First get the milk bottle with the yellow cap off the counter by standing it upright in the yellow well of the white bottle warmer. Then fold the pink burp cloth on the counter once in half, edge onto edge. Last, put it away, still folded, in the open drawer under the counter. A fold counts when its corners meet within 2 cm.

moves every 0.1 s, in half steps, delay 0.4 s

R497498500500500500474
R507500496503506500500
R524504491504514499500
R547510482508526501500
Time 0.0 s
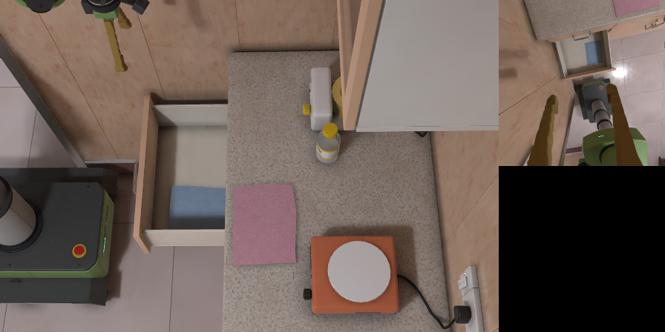C566 R414809460500600500499500400096e279696437

R569514474513538500500
R587518468517548499500
R593520465517552499500
R596522463517554499500
R599522463517554499500
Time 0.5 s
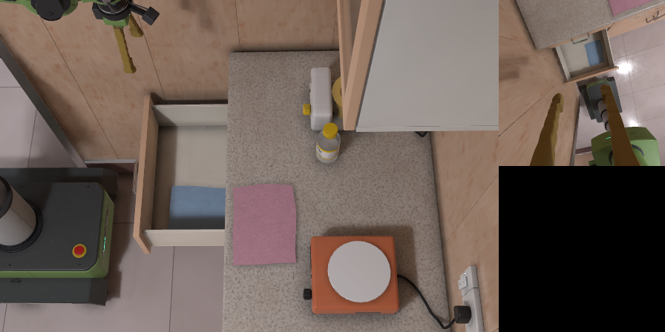C566 R422810458500600505485505401071e285696438

R599522463517554499500
R597520464517554499500
R599520463520554499500
R601522462520554502500
R599522463521552506500
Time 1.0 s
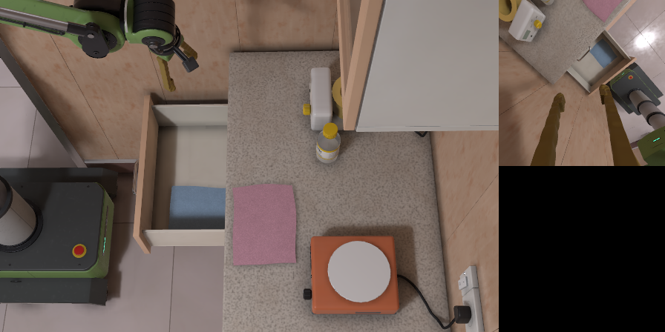C566 R448817448505598520441519422070e308699437

R597520464523550509500
R596520463524550511500
R597522464526550513500
R597520464527548514500
R599520463527548514500
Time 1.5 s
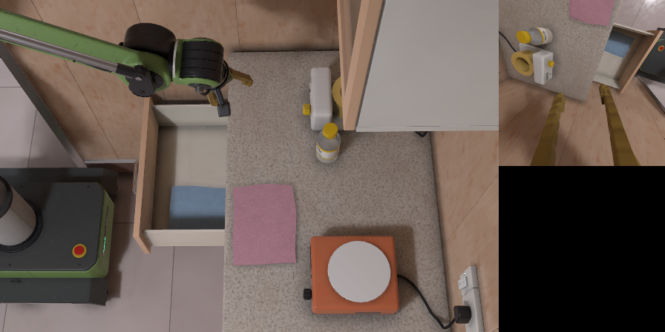C566 R475823439514593533411526464070e330707431

R596520463526548513500
R592518467524546511500
R580514468522540511500
R568512476518534509500
R550510482512526506500
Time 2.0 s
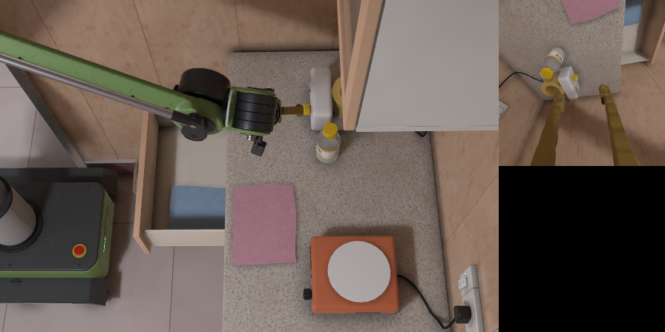C566 R502829429519586548402515512070e353722423

R533504486510518502500
R518500493506512501500
hold
hold
R497496500
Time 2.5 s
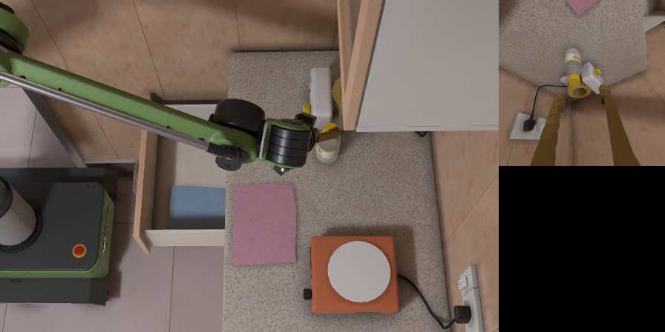C566 R521834423527580554410501543070e368736416

hold
hold
R497496500
R497494500
hold
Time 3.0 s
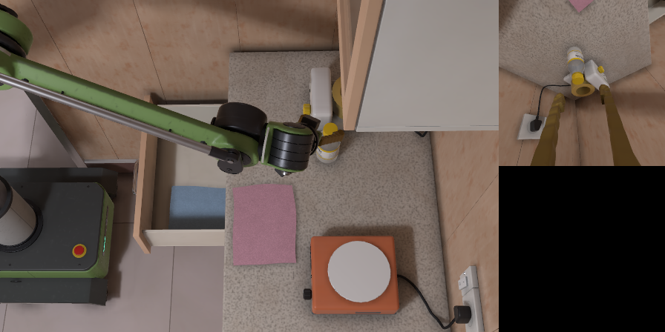C566 R523834422529579554412500547070e369738416

hold
R497496500
hold
R498500501
R505516509
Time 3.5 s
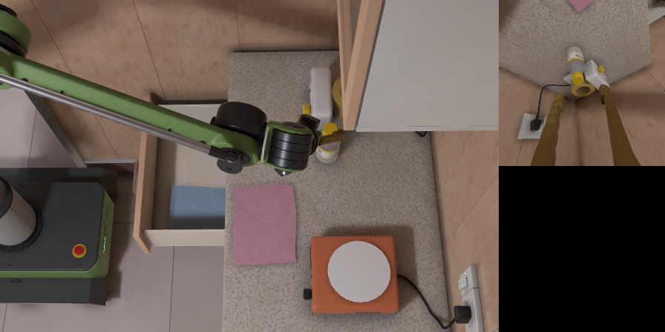C566 R523834422529579554412500547070e369737416

R510532518
R513546525
R516554529
R516556529
R514550527
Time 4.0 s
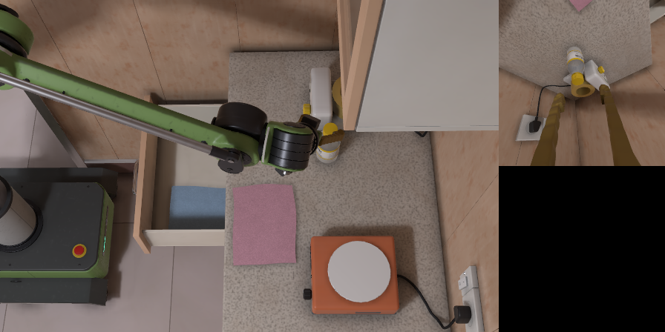C566 R523836423529579554411500547070e369738416

R511538520
R507524512
R502510506
hold
hold
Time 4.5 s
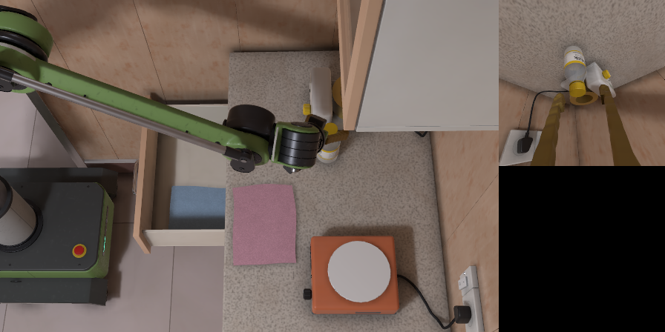C566 R527850431529579554411500547070e376745418

R497498500500500500460
R497498500500500500460
R499496498500500500460
hold
R498496501500500500460
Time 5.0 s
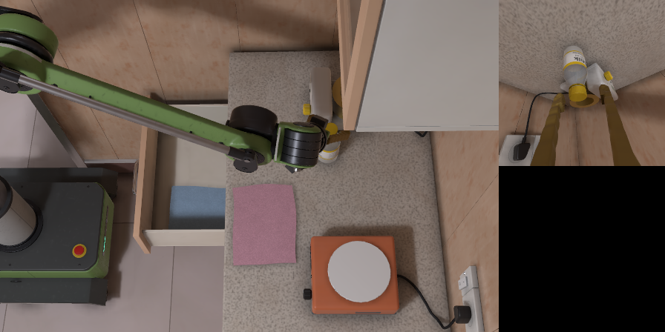C566 R528853432529579554411500547070e377747418

R498498501500500500460
R497498500500500500460
R499498498500500500462
hold
hold
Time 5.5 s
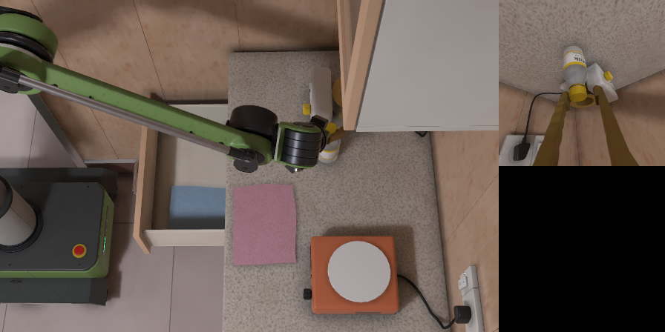C566 R528853432528579554411500547042e377747418

hold
hold
R498478501
R498456501
R497428500
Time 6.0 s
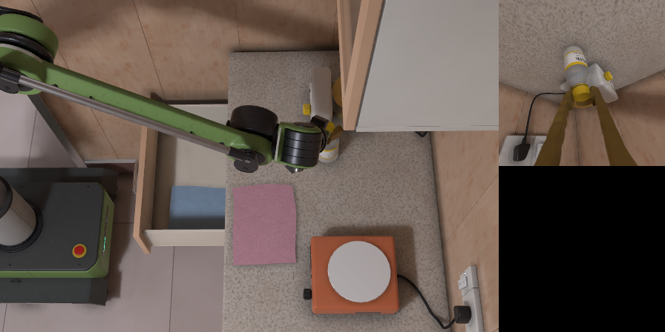C566 R528853432528579554411500547032e377747418

R500408500
R504396507
R509396524
R525422552
R539454579
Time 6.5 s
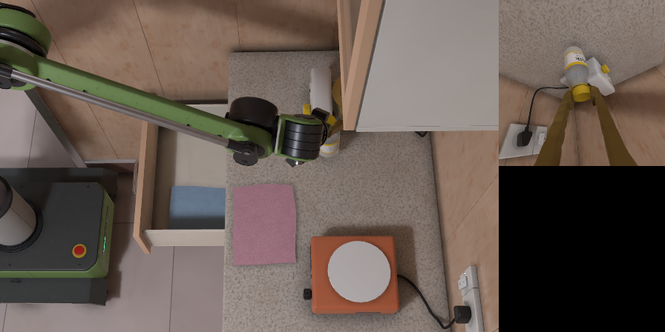C566 R528843432528579554411500546031e375744419

R547482593
R545494590
R538500575
R532502562
R521498545
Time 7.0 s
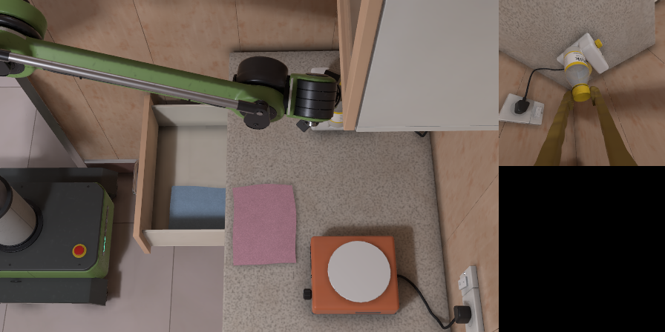C566 R535824445528580554411499546031e374741424

R511498530
R504496515
R501496504
hold
hold
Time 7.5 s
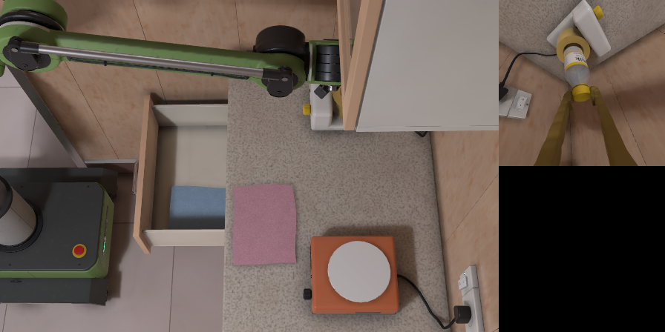C566 R544824462528579554411500546031e381750431

hold
R503506500
R508516501
R510524502
R504530502
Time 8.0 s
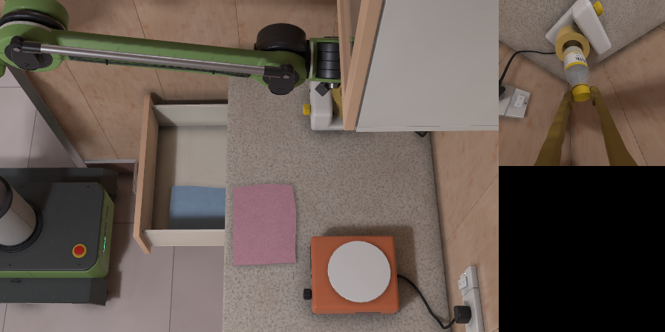C566 R544824463528579554411500547031e381750432

R500538500
R499546498
R499546498
R503554497
R512562498
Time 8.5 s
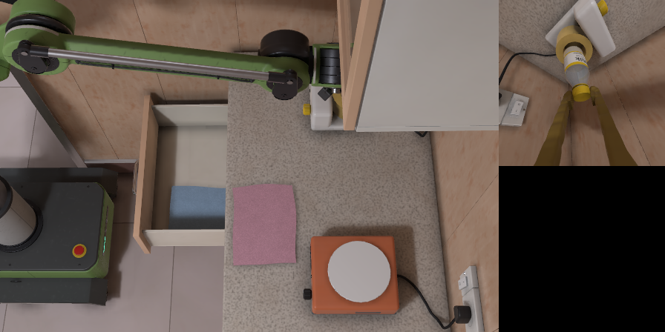C566 R546831463528579554412500547031e383754432

R517566496
R528570490
R535572489
R542570491498500504500
hold
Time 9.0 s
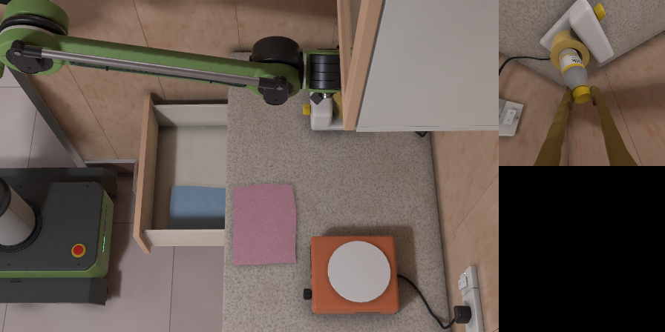C566 R542836465530578555411501547033e385756433

R520524499500500503500
R516522500
R513522503
R508524504
hold
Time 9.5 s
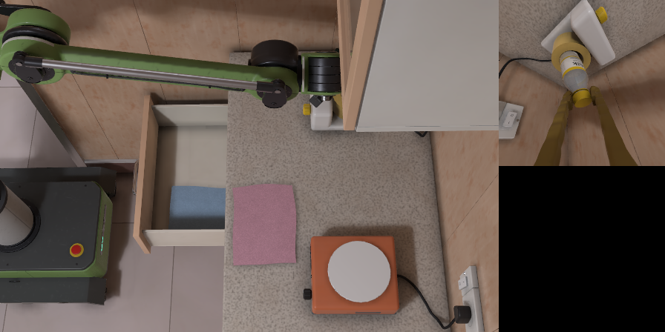C566 R542837464530578554411502546033e390767432

hold
R506522501
R505520503
R505518503
R503516500
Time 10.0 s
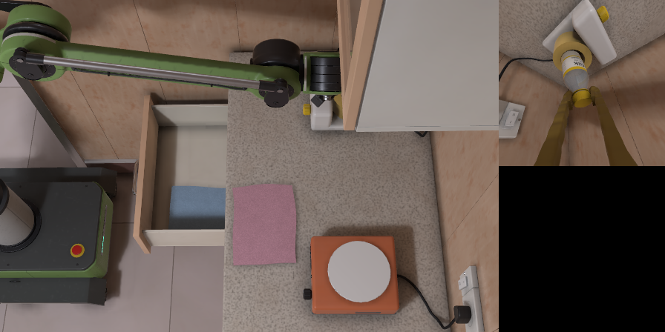C566 R543837463530579554412502547032e388762432

R499514498
R496512498
R494510499
R493508501
R493506501
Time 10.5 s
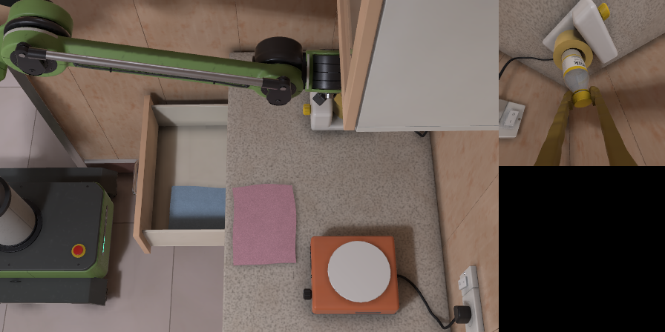C566 R544837464530579554412502547031e385757433

hold
R498506501
R503510500503500510500
R503506497504500507500
R503504497504500505500
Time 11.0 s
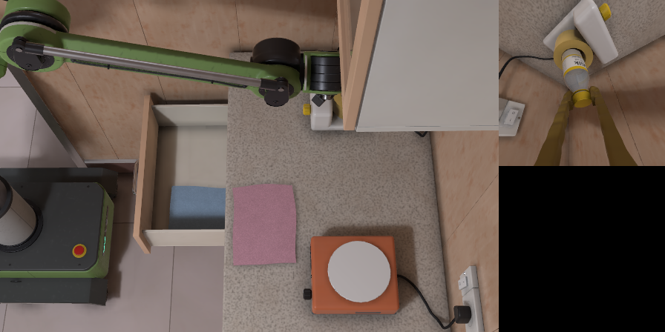C566 R544837464531578554411503546031e382752433

R504504499504500505500
hold
hold
R499496498
hold
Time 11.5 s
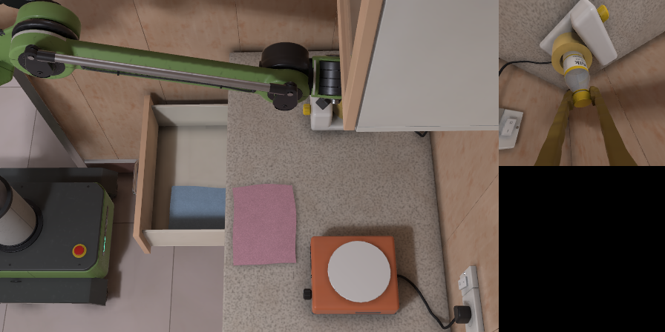C566 R545840464526579556411496546031e385757432

hold
hold
R498506501
R498518501
R500524500
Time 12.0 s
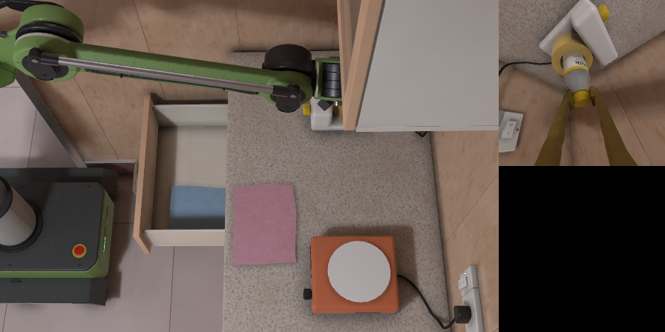C566 R545840463525579557412495546031e386759432

R499522498
R499520498
R498516501
R500514500
R500510500
